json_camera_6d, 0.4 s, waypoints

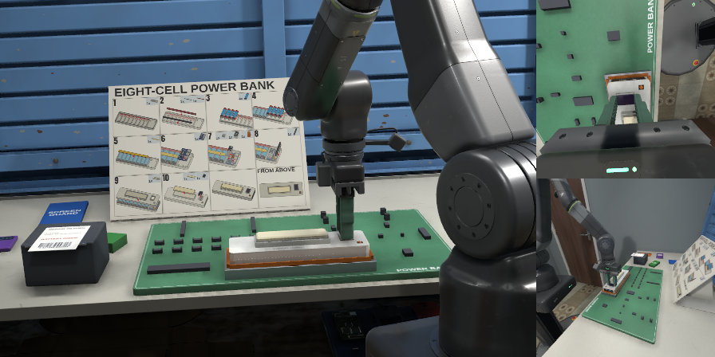R 128 82 1236, 4 97 26, 6 25 -97, 30. Camera 476, -4 -97 -26
{"arm": {"position": [0.128, 0.082, 1.236], "rotation": [0.997, -0.055, 0.050, 0.062, 0.253, -0.965], "gripper": 0.030}}

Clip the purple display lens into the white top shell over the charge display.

{"arm": {"position": [0.129, 0.085, 1.237], "rotation": [0.997, -0.055, 0.049, 0.062, 0.252, -0.966], "gripper": 0.045}}
